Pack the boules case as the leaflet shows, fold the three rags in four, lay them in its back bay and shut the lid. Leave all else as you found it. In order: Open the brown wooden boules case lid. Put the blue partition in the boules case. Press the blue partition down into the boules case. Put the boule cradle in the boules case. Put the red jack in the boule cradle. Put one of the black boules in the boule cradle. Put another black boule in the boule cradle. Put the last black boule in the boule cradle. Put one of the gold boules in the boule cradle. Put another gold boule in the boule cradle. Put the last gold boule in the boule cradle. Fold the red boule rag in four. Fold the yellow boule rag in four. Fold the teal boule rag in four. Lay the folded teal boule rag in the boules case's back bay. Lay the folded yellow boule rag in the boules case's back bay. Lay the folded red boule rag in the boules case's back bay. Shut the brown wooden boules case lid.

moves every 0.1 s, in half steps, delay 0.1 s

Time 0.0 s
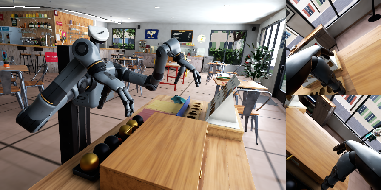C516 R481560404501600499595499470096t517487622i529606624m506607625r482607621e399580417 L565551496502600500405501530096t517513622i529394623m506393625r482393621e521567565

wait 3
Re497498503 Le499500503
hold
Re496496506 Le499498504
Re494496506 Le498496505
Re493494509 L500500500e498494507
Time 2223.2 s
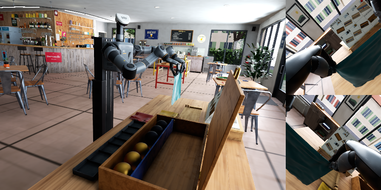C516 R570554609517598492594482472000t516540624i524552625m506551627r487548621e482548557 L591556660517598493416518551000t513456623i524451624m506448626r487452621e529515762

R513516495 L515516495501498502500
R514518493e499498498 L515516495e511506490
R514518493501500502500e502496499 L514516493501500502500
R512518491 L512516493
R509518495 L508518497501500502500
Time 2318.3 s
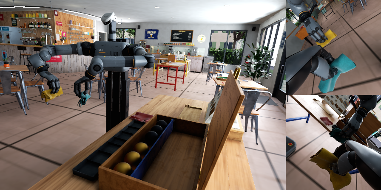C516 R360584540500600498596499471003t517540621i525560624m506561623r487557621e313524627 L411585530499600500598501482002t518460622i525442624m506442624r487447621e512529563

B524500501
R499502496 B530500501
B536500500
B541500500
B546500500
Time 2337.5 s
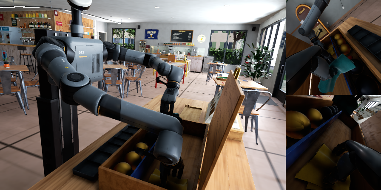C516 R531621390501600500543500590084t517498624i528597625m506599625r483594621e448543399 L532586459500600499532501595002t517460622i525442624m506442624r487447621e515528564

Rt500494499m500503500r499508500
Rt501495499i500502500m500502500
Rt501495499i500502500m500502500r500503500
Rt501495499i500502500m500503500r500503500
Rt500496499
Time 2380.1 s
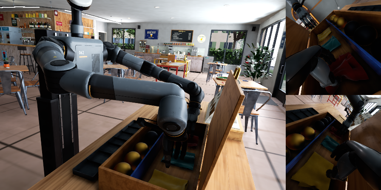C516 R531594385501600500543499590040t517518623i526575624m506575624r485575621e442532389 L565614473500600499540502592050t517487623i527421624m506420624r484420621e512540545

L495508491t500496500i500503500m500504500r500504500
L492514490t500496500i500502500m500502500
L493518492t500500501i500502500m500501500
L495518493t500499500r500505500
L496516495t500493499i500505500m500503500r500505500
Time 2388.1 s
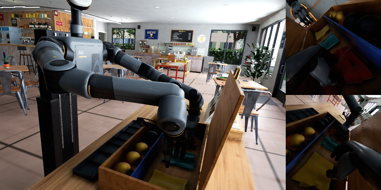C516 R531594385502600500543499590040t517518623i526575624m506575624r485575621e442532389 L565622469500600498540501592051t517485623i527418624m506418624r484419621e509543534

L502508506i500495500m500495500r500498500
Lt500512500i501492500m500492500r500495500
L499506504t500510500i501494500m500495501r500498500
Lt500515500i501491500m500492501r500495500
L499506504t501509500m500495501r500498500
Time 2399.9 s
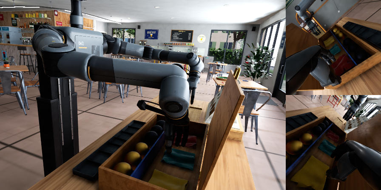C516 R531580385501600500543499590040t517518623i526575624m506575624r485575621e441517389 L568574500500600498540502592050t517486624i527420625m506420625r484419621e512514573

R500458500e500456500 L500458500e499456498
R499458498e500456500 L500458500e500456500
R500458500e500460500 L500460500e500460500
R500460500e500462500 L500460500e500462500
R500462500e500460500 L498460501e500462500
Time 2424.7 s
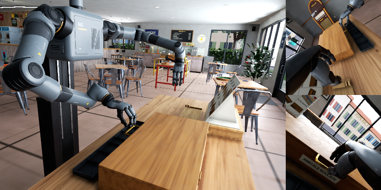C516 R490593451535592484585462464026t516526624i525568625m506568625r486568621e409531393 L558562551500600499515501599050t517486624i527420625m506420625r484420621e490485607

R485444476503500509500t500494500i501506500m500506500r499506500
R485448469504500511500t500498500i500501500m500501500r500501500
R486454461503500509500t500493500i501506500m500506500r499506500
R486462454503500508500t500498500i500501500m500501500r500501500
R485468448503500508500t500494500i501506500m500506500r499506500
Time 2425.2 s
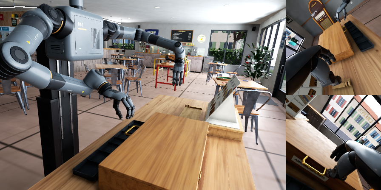C516 R486580443527595487588470463039t516519624i526574625m506574625r485574621e403518384 L558562551500600499515501599050t517486624i527420625m506420625r484420621e490485607

R483472442503500508500t500499500i500501500m500501500r500501500e468428469
R480478439503500508500t501494500i501506500m500506500r499506500
R478480438503500509500t501499500i500501500m500501500r500501500
R479480437505500509500t500494500i501506500m500506500r499506500
R482478438505500507500t500498500i500501500m500501500r500501500
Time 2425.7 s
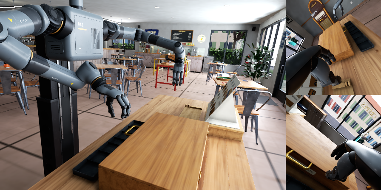C516 R480574427520598490590478462048t517515624i526579625m506579625r485579621e392498378 L558562551500600499515501599050t517486624i527420625m506420625r484420621e490485607

R484476438503502508500t500493500i501506500m500506500r499506500
R485476440503500508500t500498500i500501500m500501500r500502500
R485476440503500508500t500494500i501506500m500507500r499507500
R483478442503500508500t500498500i500502500m500502500r500502500
R487482452502500506500t500493500i501507500m500507500r499507500
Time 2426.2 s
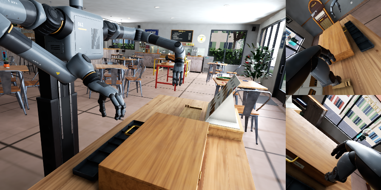C516 R476568411513599493591486461062t517508624i527586625m506586625r484586621e383478379 L558562551500600499515501599050t517486624i527420625m506420625r484420621e490485607

R488486460502500506500t500497500i500503500m500502500r500502500
R492490471t500493500i501507500m500507500r499507500
R495494481t500494500i501506500m500506500r499506500
R498498490
Ri500502499m500502499
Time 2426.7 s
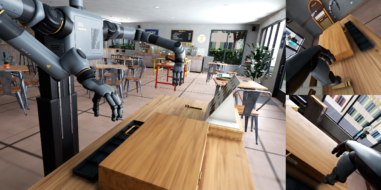C516 R474565404510599494591488461078t517499624i528594625m506594625r483595621e379470381 L558562551500600499515501599050t517486624i527420625m506420625r484420621e490485607

hold
hold
hold
hold
hold
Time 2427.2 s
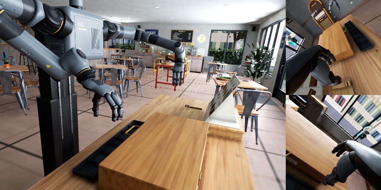C516 R474565404510599494591488461080t517499624i528595624m506595624r483595621e379471381 L558562551500600499515501599050t517486624i527420625m506420625r484420621e490485607

hold
hold
hold
hold
hold
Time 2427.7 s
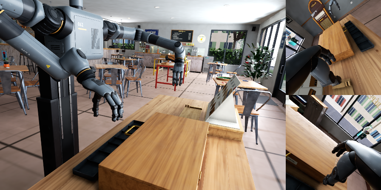C516 R474565404510599494591488461080t517499624i528595624m506595624r483595621e380471381 L558562551500600499515501599050t517486624i527420625m506420625r484420621e490485607

done
